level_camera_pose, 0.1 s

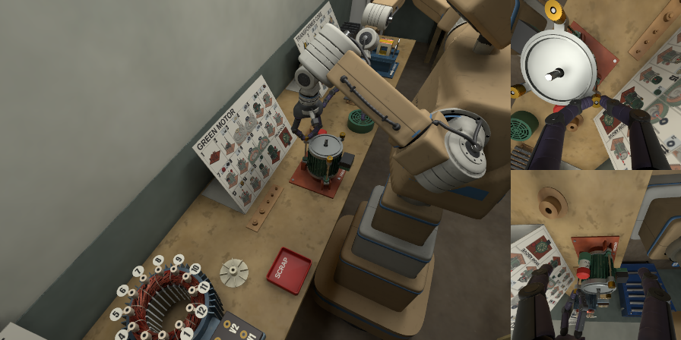R 255 682 845, -30 84 -45, 83 0 -56, 126, tips 0 -75 146, 0 74 147. L 113 693 735, 0 100 0, -98 0 -18, 5, tips 0 12 146, 0 -10 145. Base. Camera 862, -7 76 65, 100 9 0
R564670461470584455583500444126t500500500i500500500 L528673434500600500402500482005t500500500i500500500 B500500500

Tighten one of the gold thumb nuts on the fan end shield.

Ri500499500 L528674434500600500402500482000t500492497i500510496
